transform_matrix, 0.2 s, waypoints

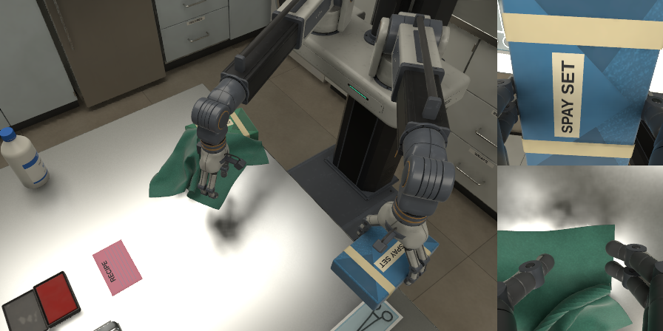R 656 137 935, 0 -1 -100, 86 50 -1, 51, tips 0 -35 145, 12 33 147, -12 33 147. L 511 561 1051, 0 0 -100, 9 -100 0, 109, tips 0 65 146, 12 -61 148, -12 -61 148. Camera 963 734 1810, -36 -53 -77, -82 57 0
right matrix: -0.502 0.865 -0.004 0.656 0.865 0.502 -0.006 0.137 -0.003 -0.006 -1.000 0.935; gripper: 0.051; thumb: 0.000 -0.035 0.145; index: 0.012 0.033 0.147; middle: -0.012 0.033 0.147
left matrix: 0.996 0.090 0.002 0.511 0.090 -0.996 0.000 0.561 0.002 0.000 -1.000 1.051; gripper: 0.109; thumb: 0.000 0.065 0.146; index: 0.012 -0.061 0.148; middle: -0.012 -0.061 0.148

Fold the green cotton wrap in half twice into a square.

right matrix: -0.502 0.865 -0.004 0.655 0.865 0.502 -0.006 0.136 -0.003 -0.007 -1.000 0.917; gripper: 0.052; thumb: 0.000 -0.036 0.145; index: 0.012 0.034 0.146; middle: -0.012 0.034 0.146
left matrix: 0.996 0.090 0.003 0.511 0.090 -0.996 0.000 0.561 0.003 0.000 -1.000 1.053; gripper: 0.093; thumb: 0.000 0.052 0.149; index: 0.012 -0.049 0.149; middle: -0.012 -0.048 0.149
